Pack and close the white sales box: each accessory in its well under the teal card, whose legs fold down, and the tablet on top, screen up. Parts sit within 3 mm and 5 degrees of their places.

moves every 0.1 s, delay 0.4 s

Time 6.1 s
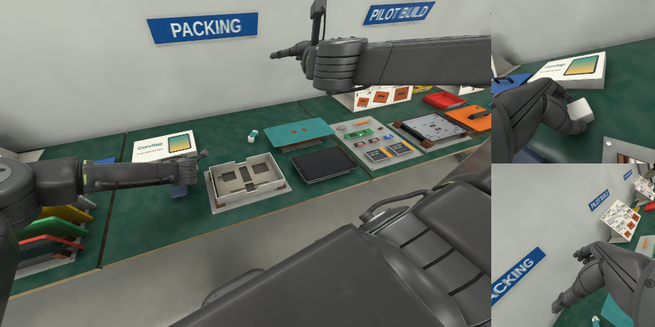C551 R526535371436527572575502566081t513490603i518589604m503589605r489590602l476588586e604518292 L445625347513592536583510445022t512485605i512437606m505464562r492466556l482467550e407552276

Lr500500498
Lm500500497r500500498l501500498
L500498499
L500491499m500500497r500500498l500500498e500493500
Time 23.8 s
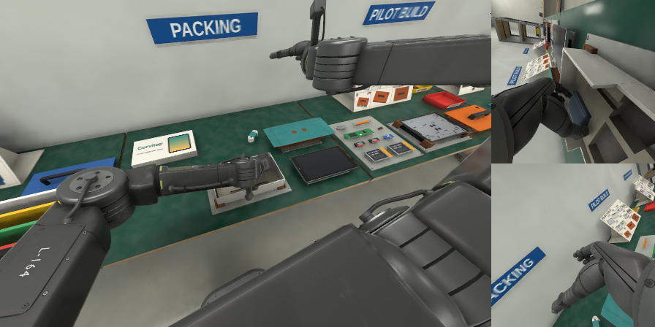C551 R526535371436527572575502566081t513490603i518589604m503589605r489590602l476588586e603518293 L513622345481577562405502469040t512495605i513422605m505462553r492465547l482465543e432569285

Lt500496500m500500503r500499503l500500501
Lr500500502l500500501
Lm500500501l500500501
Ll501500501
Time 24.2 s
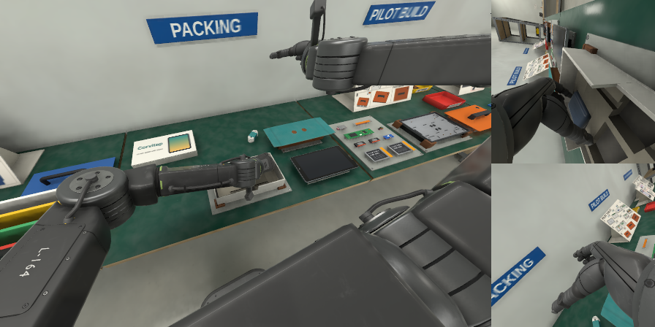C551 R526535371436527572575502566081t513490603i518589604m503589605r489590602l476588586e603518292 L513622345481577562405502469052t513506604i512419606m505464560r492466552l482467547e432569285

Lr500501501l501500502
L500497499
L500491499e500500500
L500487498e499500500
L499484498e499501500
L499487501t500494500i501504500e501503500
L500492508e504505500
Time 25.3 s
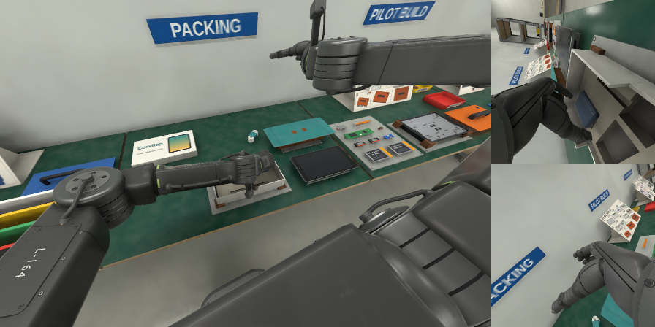C551 R526535371436527572575502566081t513490603i518589604m503589605r489590602l476588586e603518292 L514618346482577562405502469046t513501604i512420606m505464562r492466556l482467550e431569285

L499507499t500496500i500504500e503515496
L499508499t500496500i500504500e503515496
L499506499t500502500i500504500e502513496
Li500505500
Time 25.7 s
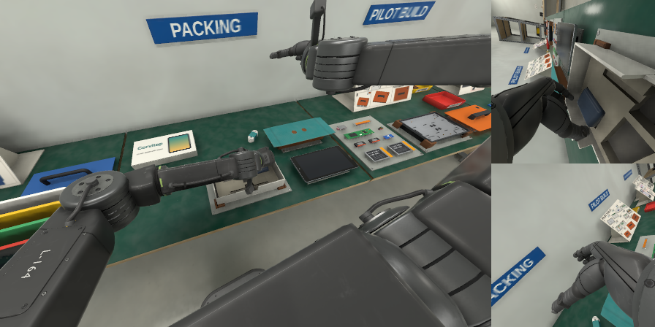C551 R526535371436527572575502566081t513490603i518589604m503589605r489590602l476588586e603518292 L514618348481577561405502469036t513494604i513426606m505464562r492466556l482467550e433572284

L500497498i500505500
L500489498i500505500e501505499
L500486498i500505500e501505499
L499489499i500505500e501505499
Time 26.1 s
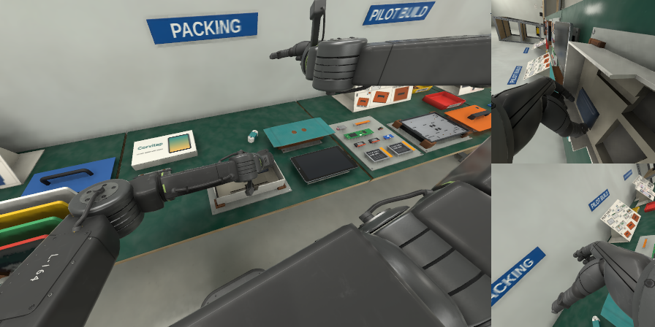C551 R526535371436527572575502566081t513490603i518589604m503589605r489590602l476588586e603518293 L514621348481577561405502469030t513490604i513431606m505464562r492466556l482467550e433577283

L499494499i500506500
Li500506500
Li500506500
Li500506500
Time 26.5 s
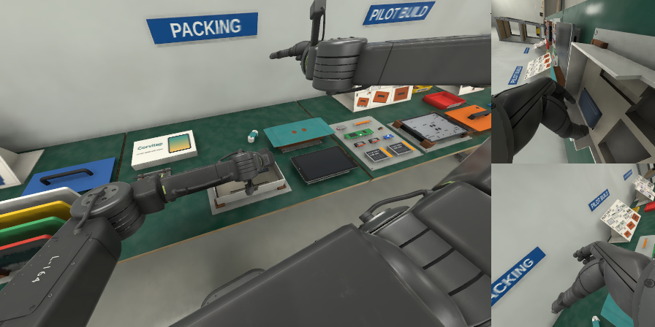C551 R526535371436527572575502566081t513490603i518589604m503589605r489590602l476588586e603518292 L514618348482577562405502469030t513493604i513436606m505464562r492466556l482467550e433578282

Li500506500
Li500506500
Li500506500
Lt501482499i502514495m500500499r500500499l500500499
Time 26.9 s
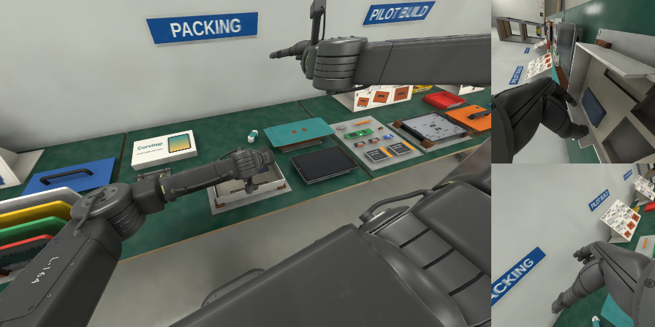C551 R526535371436527572575502566081t513490603i518589604m503589605r489590602l476588586e603518292 L514617348481577562405502469027t513493604i513443606m505464562r492466556l482467550e433578282

Lt500496500i500503499m500499500r499500500l500501500
Lt500493500i500499500m500499500r499500500
Lt499496500m500500501l500500501
Lt500495500
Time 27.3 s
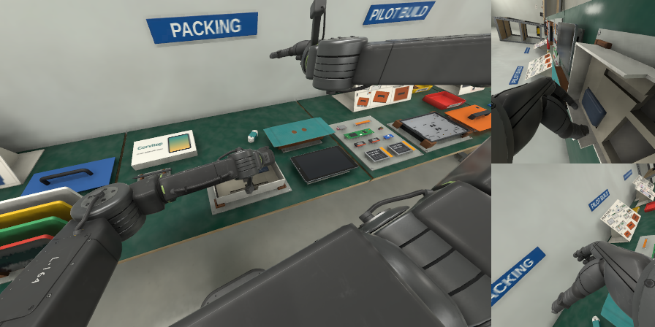C551 R526535371436527572575502566081t513490603i518589604m503589605r489590602l476588586e603518292 L514617348481577562405502469024t513493604i513450606m505464562r492466556l482467550e433578282

Lt500494500r501500500
Lt500494500
Lt500495500
Lt500495500
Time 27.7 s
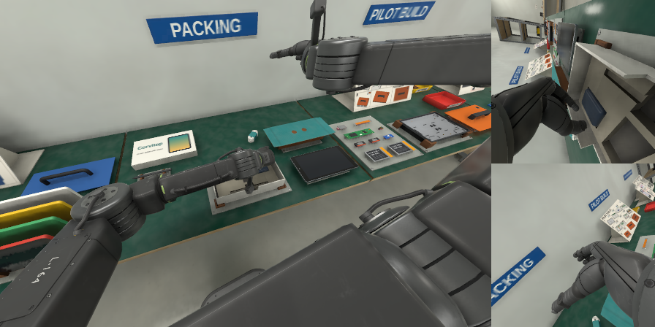C551 R526535371436527572575502566081t513490603i518589604m503589605r489590602l476588586e603518292 L514617348481577562405502469014t513484604i514453605m505463562r491466555l482468550e433578282

Lt500495500
Lt500496500
Lt500496500
Lt500496500
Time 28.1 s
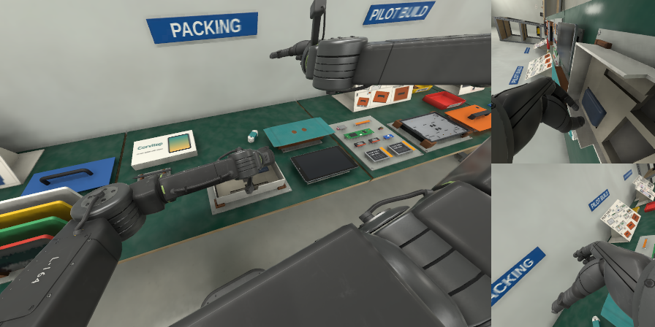C551 R526535371436527572575502566081t513490603i518589604m503589605r489590602l476588586e603518292 L514617348481577562405502469006t513477604i514453605m505463563r492466555l482467550e433578282

Lt501490497i502509497m500500499l500500499
L500497499t502478490i504523489m500500497r500500498l500500498
L500488499t500498499i500502499m500500499r499500500l501500500
L500478499t501489496i501509496m500500498r500500499l500500499
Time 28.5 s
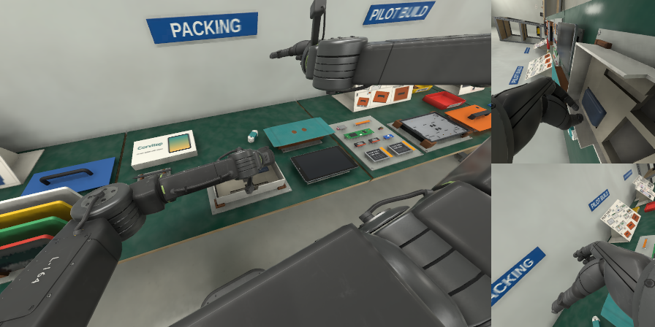C551 R526535371436527572575502566081t513490603i518589604m503589605r489590602l476588586e603518292 L514617348481577562405502469002t513472604i514453605m505463563r492466555l482467550e433578282

L499468499t500503502i498495502m500500501r500500501l500500501
L499462499t501497499i501503499
L499464498t502487495i503514494m500500499r500499498l500500499
L500469498t500502501i499497501m500500501r500500501l500500501
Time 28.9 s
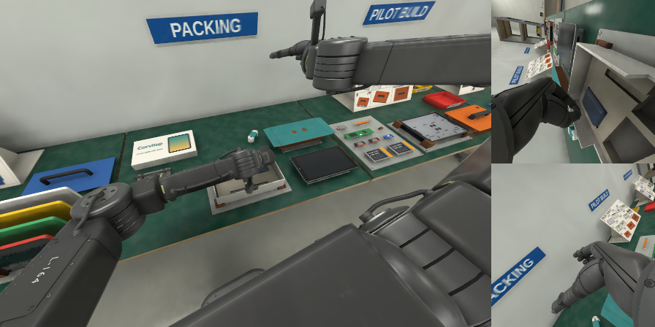C551 R526535371436527572575502566081t513490603i518589604m503589605r489590602l476588586e603518292 L514616348481577562405502469000t513466602i515458604m505463561r492466554l482467549e433578282

L500480499r500500501
hold
Li500498500
hold
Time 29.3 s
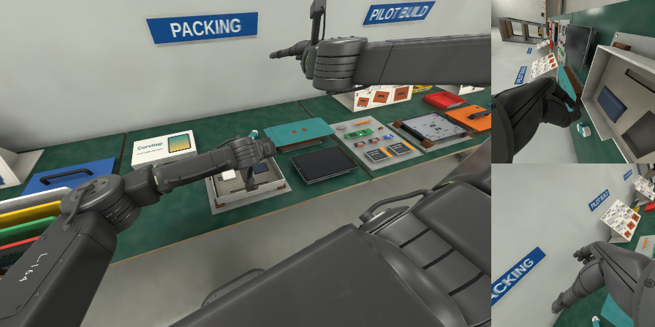C551 R526535371436527572575502566081t513490603i518589604m503589605r489590602l476588586e603518292 L514606348482577562405502469000t513466603i514457604m505463561r492466555l482467549e432572284

L499499498
hold
B503496497
B512487490
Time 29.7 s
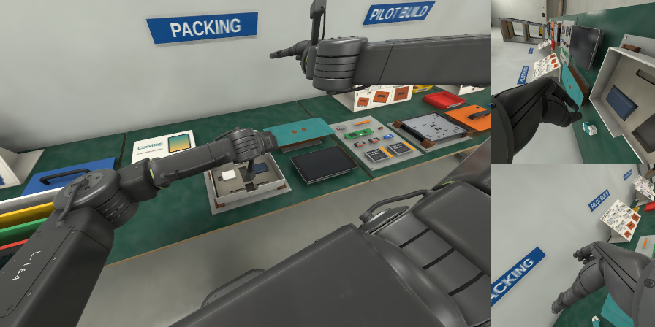C551 R526535371436527572575502566081t513490603i518589604m503589605r489590602l476588586e603518292 L514601348482577562405502469000t512468604i513453606m505463562r492466556l482467550e432570284

B523476481
B531466473
B535461469
B534462470
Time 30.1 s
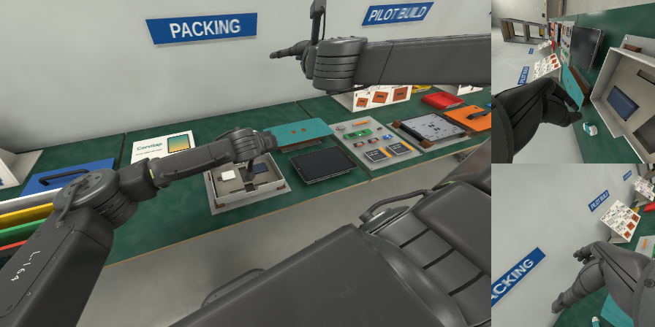C550 R526535371436527572575502566081t513490603i518589604m503589605r489590602l476588586e603518293 L514600349482576562405502469000t512469604i514453605m505463562r492466556l482467550e432570285

B529468475
B520478482
B509490492
hold
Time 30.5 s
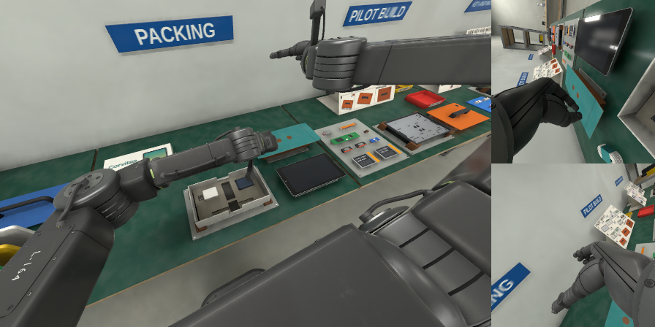C551 R526536371436527572575502566081t513490603i518589604m503589605r489590602l476588586e601518290 L514601348482577561405502469000t512469604i514453605m505463562r492466556l482467550e430570280

hold
hold
hold
hold
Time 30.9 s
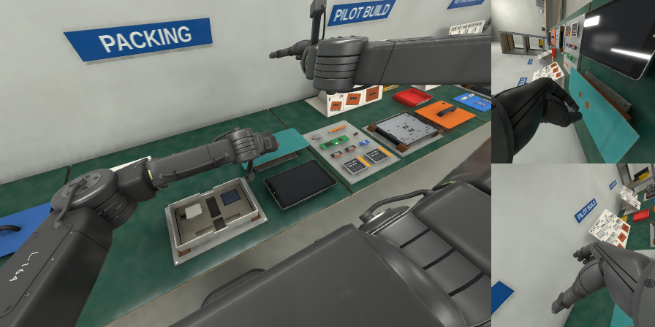C551 R526535370436527572575502566081t513490603i518589604m503589605r489590602l476588586e602517291 L513601347481577561405502469000t512469604i514453605m505463562r492466556l482467550e430570283

hold
hold
hold
hold
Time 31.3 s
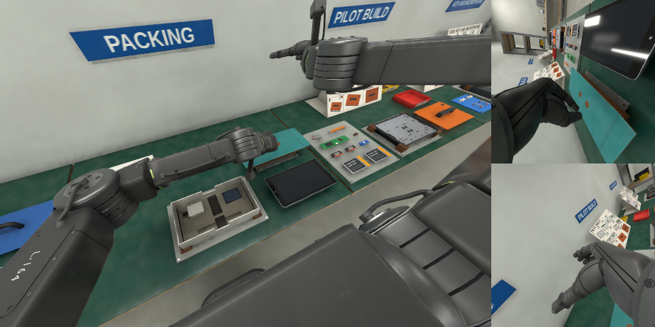C551 R526535371436527572575502566081t513490603i518589604m503589605r489590602l476588586e603518292 L514601348481577562405502469000t512469604i514453605m505463562r492466556l482467550e432570284

hold
L487499501500503500500t500503500i499497500
L474499503501507500500t500509500i499491500
L460499506501513500500t500514500i499486500
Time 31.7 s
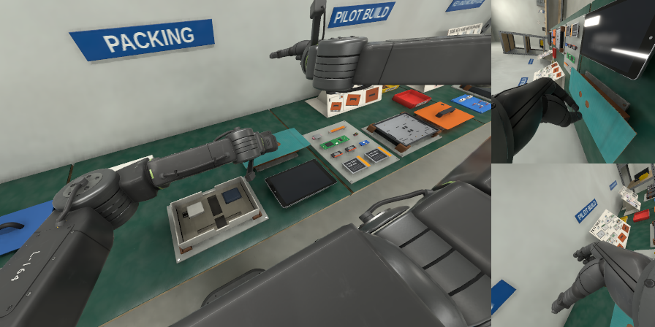C551 R526535371436527572575502566081t513490603i518589604m503589605r489590602l476588586e603518293 L514601348482576562405502469000t512469604i514453605m505463562r492466556l482467550e432570285

L452500507501518501500t500518500i499482500
L449502508501521501500t501516500i500485500
L448503509501522500500t500510500
L448505510501523500500
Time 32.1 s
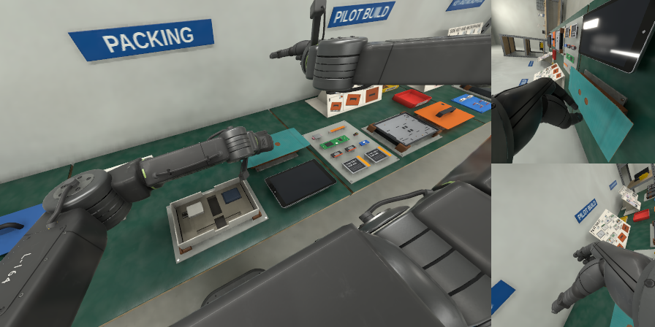C551 R526535371436527572575502566081t513490603i518589604m503589605r489590602l476588586e603518292 L509601349484576563404502473005t512473604i513448605m505463562r492466556l482467550e428570284

L448507512501523500500
L451513514501523500500
L456519516501522499500
L466526516502521499500
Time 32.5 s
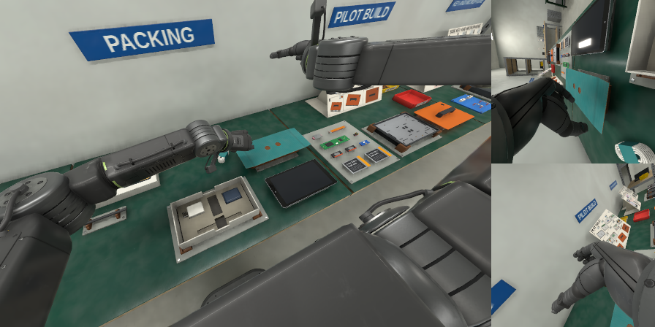C551 R526535371436527572575502566081t513490603i518589604m503589605r489590602l476588586e604518292 L494602352498576565400501496030t513490605i513432605m505463562r492466556l482467550e415566279

L477531516502518500500
L489533513502513500500
L496530510501507500500
L500520506
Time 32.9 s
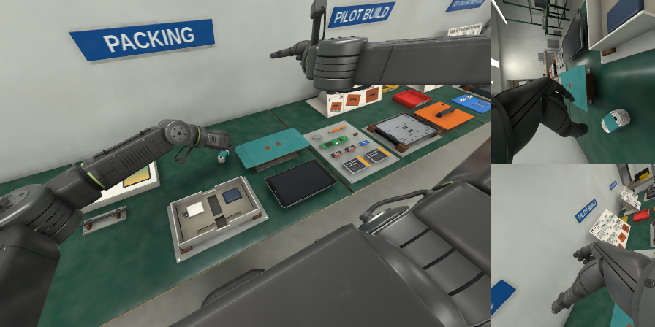C551 R526535371436527572575502566081t513490603i518589604m503589605r489590602l476588586e604518292 L479607357514575564402500521031t512491605i513431605m505463562r492466556l482467550e409569275

L500510502
hold
hold
hold
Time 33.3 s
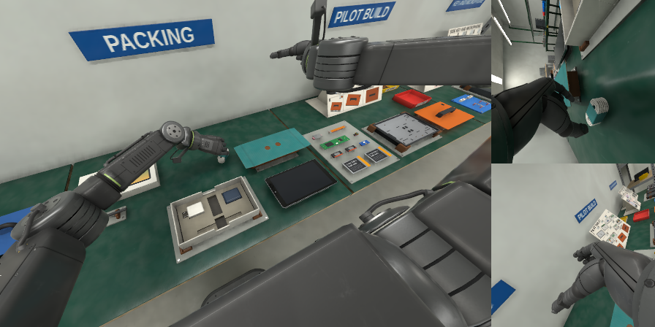C551 R526535371436527572575502566081t513490603i518589604m503589605r489590602l476588586e604518292 L475617362524574563406501535031t512491605i513431605m505463562r492466556l482467550e416577276

hold
L501507503
L502515506
L503520507500500501500
L503519506
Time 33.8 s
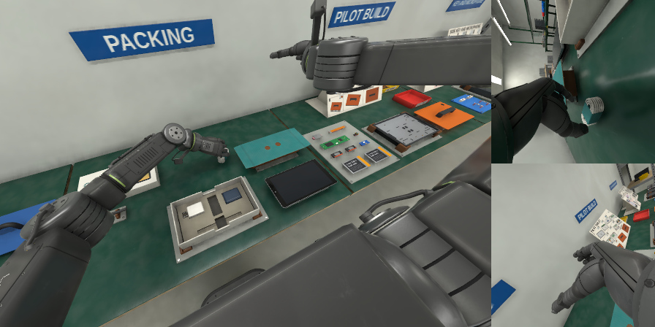C551 R526535371436527572575502566081t513490603i518589604m503589605r489590602l476588586e604518292 L476619362524574563406501535031t512491605i513431605m505463562r492466556l482467550e417578277

L502513503
hold
hold
Lt500496500i500503500
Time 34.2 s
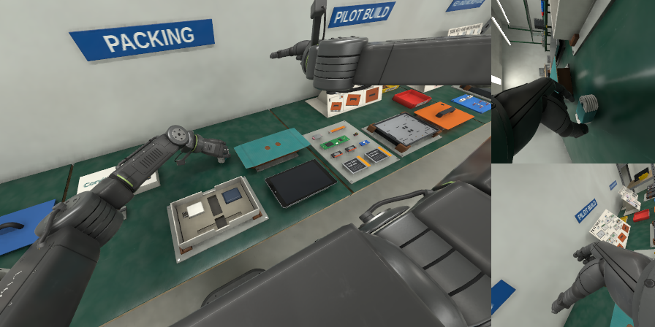C551 R526535371436527572575502566081t513490603i518589604m503589605r489590602l476588586e604518292 L476623365523574563406500535031t512491605i513431605m505463562r492466556l482467550e421579278

Lt500490500i500509500
L500499499t500487500i500512500
Lt500488500i500512500
Lt500496499i500504499r500500499l500500499
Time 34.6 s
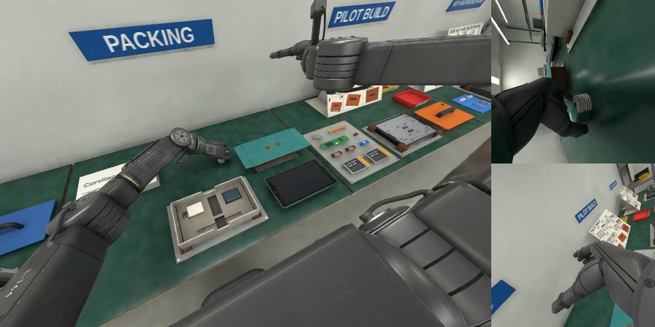C551 R526535371436527572575502566081t513490603i518589604m503589605r489590602l476588586e604518292 L477626365523575563406500535031t512491605i513431605m505463562r492466556l482467550e424580278

Lt501492498i501509498m500500498r500500498l501500498
Lt502486496i502514496m500500497r500500497
Lt502484496i502515496l501500498
Lt501484496i502515496m500500497r500500498l501500498
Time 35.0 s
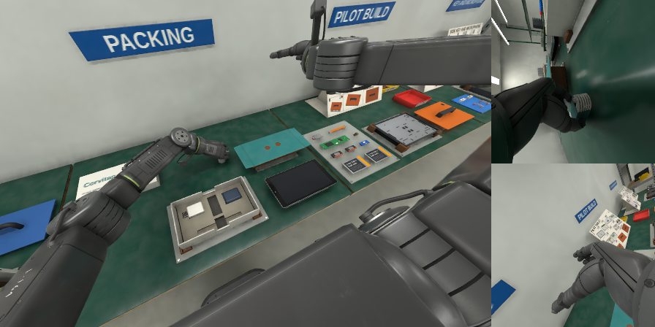C551 R526535371436527572575502566081t513490603i518589604m503589605r489590602l476588586e604518292 L477626366523575563406500535015t512480605i513441606m505463562r492466556l482467550e424580278

Li502516496m500500497r500500498
Lr500500498l500500498
Lm500500497r500500498l500500498
hold
L500492498m500500498r500500498l500500498
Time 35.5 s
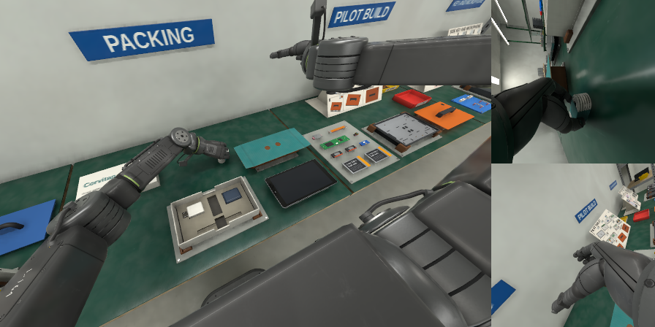C551 R526535371436527572575502566081t513490603i518589604m503589605r489590602l476588586e604518292 L477626366523575563406500535014t513479604i513442605m505463559r492466553l483467548e424580278

L500483498m500500498r500500498
L499476498
L499474498e492486502
L499480499m500499499r499499499l500499499
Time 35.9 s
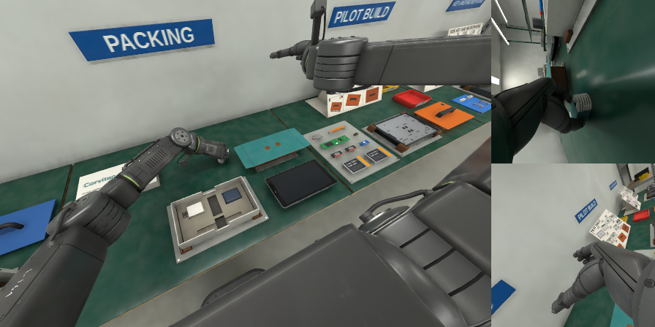C551 R526535371436527572575502566081t513490603i518589604m503589605r489590602l476588586e604518292 L477626366523575563406500535014t513480604i513442605m506463556r492466550l483467545e424580278

hold
L500495499
hold
Lm500500499r500499499l500499499
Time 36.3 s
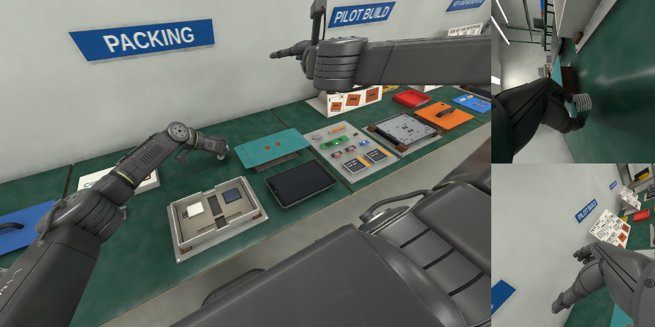C551 R526535371436527572575502566081t513490603i518589604m503589605r489590602l476588586e604518292 L477619365523574563406499535014t513480604i513442605m506463554r492467549l482467544e422578279

hold
L499494493500498500500
L499485484500494500500
L499479470501489500500
L499480456500483500500
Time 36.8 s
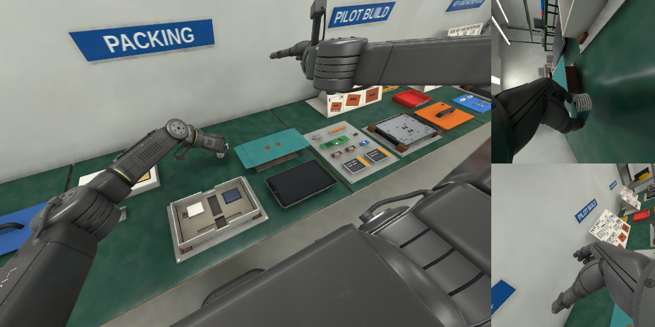C551 R526535371436527572575502566081t513490603i518589604m503589605r489590602l476588586e604518292 L477617366523575563406500535015t513480604i513442605m506462553r491465548l482465543e421576279

L499485446500479499500e447476472
L500489440500478498500e452475471
L502493437500478498500
L502496436500477498500
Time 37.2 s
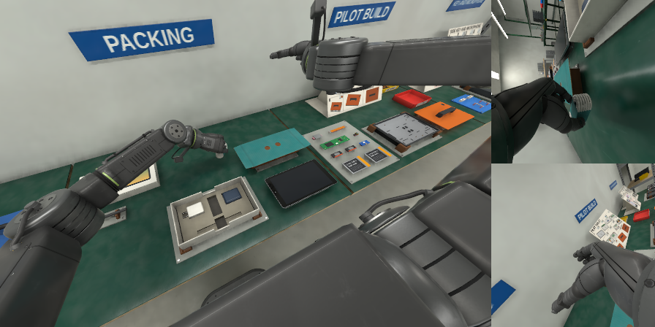C551 R526535371436527572575502566081t513490603i518589604m503589605r489590602l476588586e604518292 L476613360517574565404499527015t513480604i513442605m506462552r491465547l482465543e414575276

L502497437500476498500
L501498439500475498500
L500499442501475498500
L499501444501476499500
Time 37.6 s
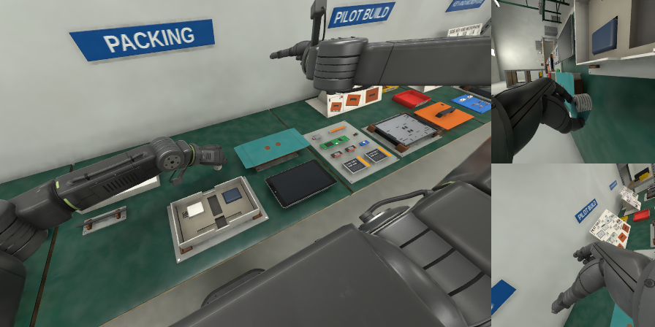C551 R526535371436527572575502566081t513490603i518589604m503589605r489590602l476588586e604518292 L475610342501574567400499502015t513480604i513442605m506462552r491465547l482465543e398568267

L499505449501479499500
L499509456501484500500
L499515467500489500500
L499521479
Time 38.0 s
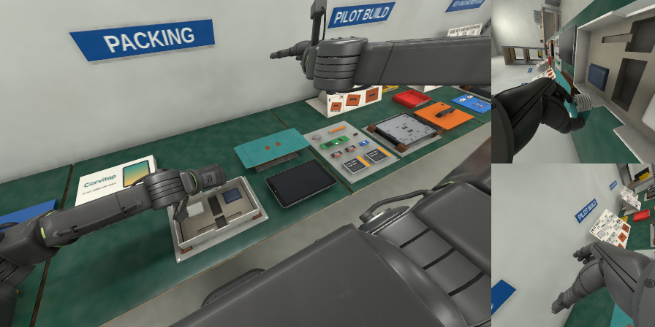C551 R526535371436527572575502566081t513490603i518589604m503589605r489590602l476588586e604518293 L475610323484575565403500476015t513480604i513442605m506462552r491465547l482465543e393576258

L499520489
L499514495
hold
hold
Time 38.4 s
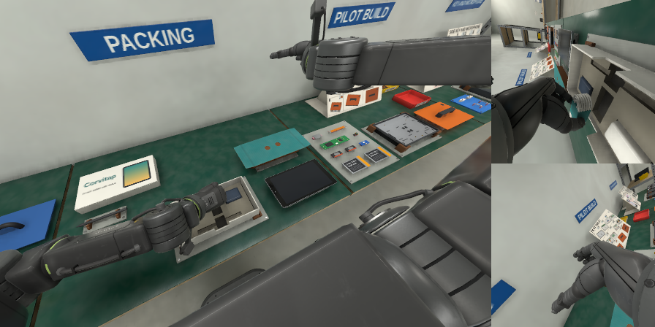C551 R526535371436527572575502566081t513490603i518589604m503589605r489590602l476588586e604518293 L475613310474574562408501460015t512480604i513442605m506462552r491465547l482465543e394586252

hold
hold
L500500500
L500500501
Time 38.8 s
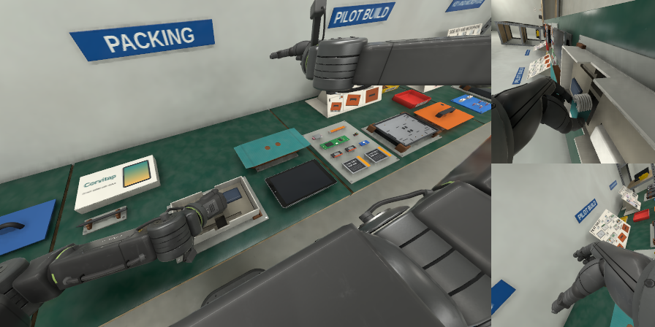C551 R526535371436527572575502566081t513490603i518589604m503589605r489590602l476588586e604518293 L474618308473574561409501459015t512480604i513442605m506462552r491465547l482465543e394590249

L500502501499499499500
L500504500
L500506499
L500508499500500500500
L500509498
L500509498
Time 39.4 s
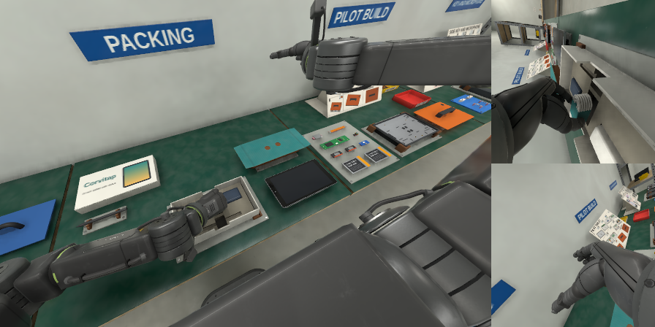C551 R526535371436527572575502566081t513490603i518589604m503589605r489590602l476588586e604518293 L475618308473575561409501459015t512480604i513442605m506462552r491465547l482465543e394590250

L500507499
Lt501488497i501512497r500499500
L499502499t501496499i501504499
Lt501501500i501499500r500501500
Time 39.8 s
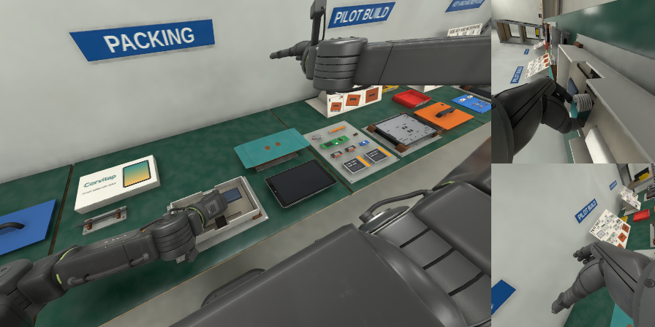C551 R526535371436527572575502566081t513490603i518589604m503589605r489590602l476588586e604518293 L475621308473575560409501458015t512480604i513443605m506462552r491465547l482465543e395591249

Lt501501500i501498500r500501500
Lt501502500i500498500
Lt501502500i500497500
Lt501506500i500493500m500500502r500500501l500500501
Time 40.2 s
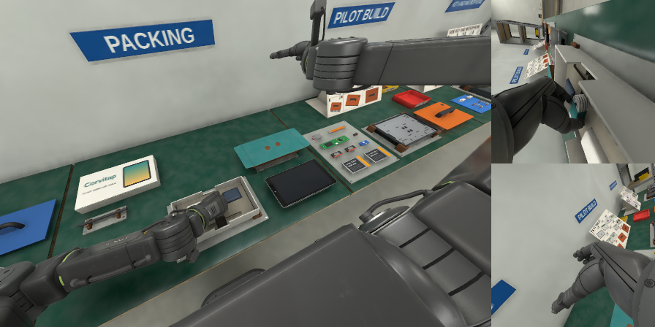C550 R526535371436527572575502566081t513490603i518589604m503589605r489590602l476588586e604518293 L475622308473575560409501458015t511480604i512443605m506462552r492464547l482465543e395592249

Lt502508500i501490500m500501505r500500503
Lt503508501i501489501m500502506r500501503l500501503
Lt503507500i501491501m500501506r500501506l501502505
Li501493501m500500505
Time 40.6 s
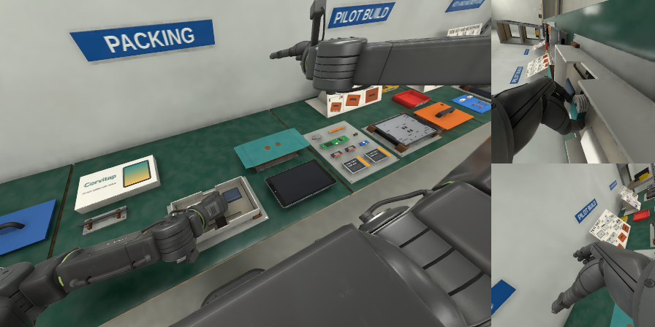C550 R526535371436527572575502566081t513490603i518589604m503589605r489590602l476588586e604518293 L475622308473575560409501458018t511482604i512441605m506462552r492465547l482465543e395592248

Lm500499504l500500503
Lt504503500r500500502l500500501
Lt503500500i501499500r500500502l500500502
Lt502492500i501507500r500500501l500501501
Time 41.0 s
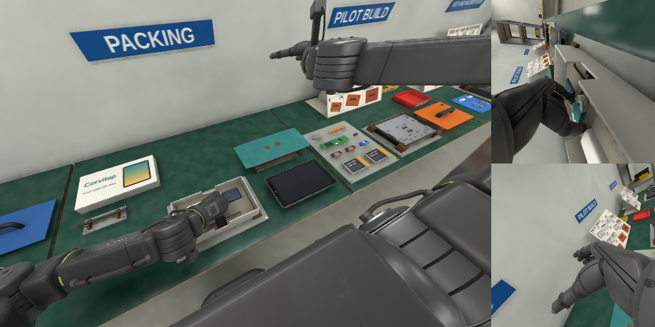C550 R526535371436527572575502566081t513490603i518589604m503589605r489590602l476588586e604518293 L475622308473575560409501458027t511488604i513433605m506464558r492466551l482466545e395592248

Lt502485499i501514499m500500497r500500498l500500499
Lt502482497i502517497l501500498
L499495499t502488498i502514497
L499483499t502492499i501508499m500500497r500500498l501499498
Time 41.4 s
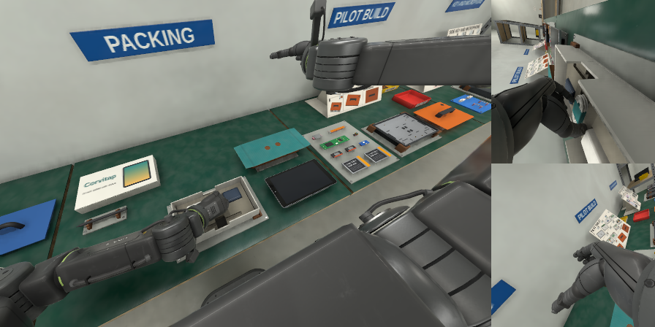C550 R526535371436527572575502566081t513490603i518589604m503589605r489590602l476588586e604518293 L475622308473575560409501458029t512490604i513432605m506463562r492466555l482467549e395592248

L500467499t501495500i500504500r500500498
L500453499t500502501i499497501m500500497r500500498l500500498
L500449499m499500500r500499499l500500499e497472521
L500453499m500500502r500499501l500500501
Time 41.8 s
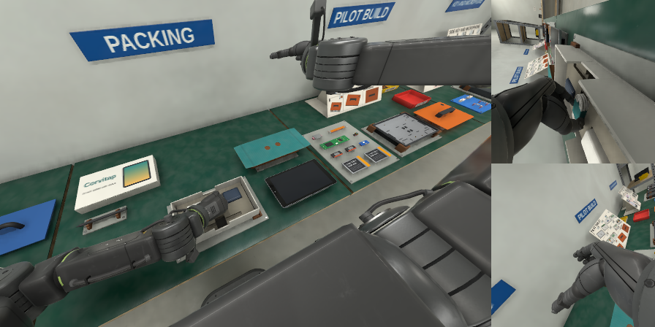C550 R526535371436527572575502566081t513490603i518589604m503589605r489590602l476588586e604518293 L475622308473575560409501458015t513480603i514442604m506463559r492467553l483467547e395592248

L500465499t500506500i500495500m500500503r500500502l500500503
L499480498i500496500m500500505r500500504l500501504
L499491498t500506500i500495500
Lt500503500i500498500
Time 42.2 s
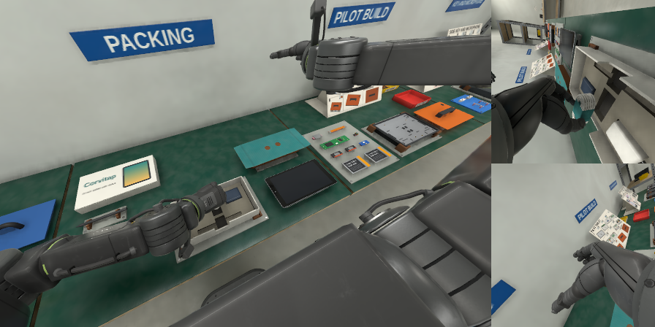C551 R526535371436527572575502566081t513490603i518589604m503589605r489590602l476588586e604518293 L475608308473575560409501458018t513481604i513439605m505463557r492466551l482466546e394586253

Ll500500501
hold
hold
B494495500
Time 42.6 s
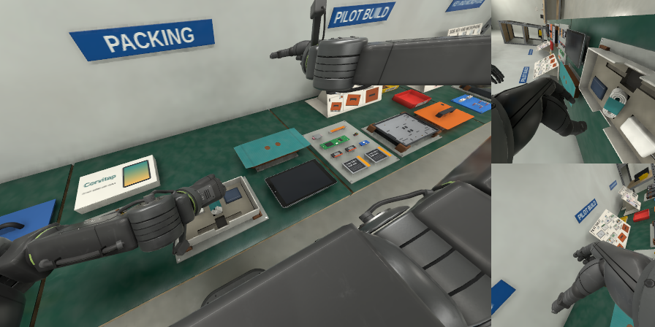C551 R526535371436527572575502566081t513490603i518589604m503589605r489590602l476588586e604518293 L475601308473575560409501458026t513487604i513434605m505463562r492466555l482467549e394581256

B484486500
B473476500
B464468499
B457463499
B454460500
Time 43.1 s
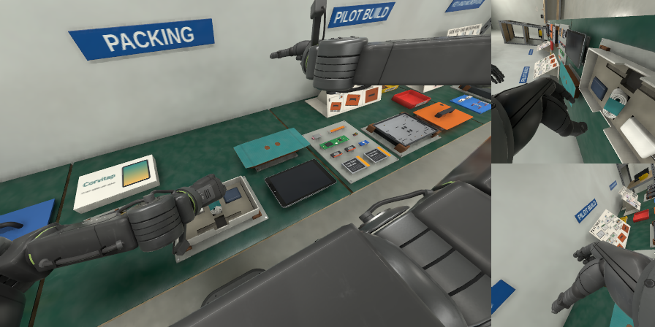C551 R527535371436528572575502566081t513490603i518589604m503589605r489590602l476588586e604518292 L475601308473576560409501458027t513488604i513434605m505463562r492466555l482467550e394581256

B455461500
B460465500
B467471500
B476479500
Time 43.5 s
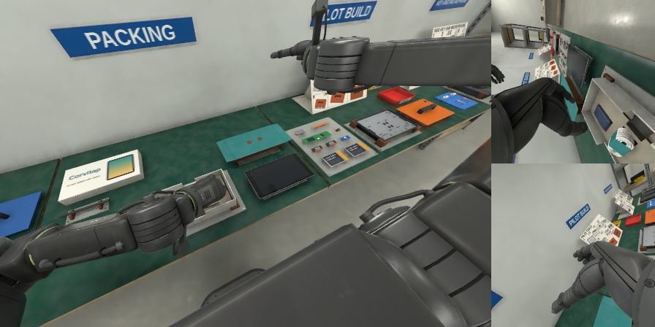C551 R527535371436527572575502566081t513490603i518589604m503589605r489590602l476588586e601518294 L475601308473575560409501458027t513488604i513434605m505463562r492466555l482467550e391581258

B487489499
hold
hold
hold
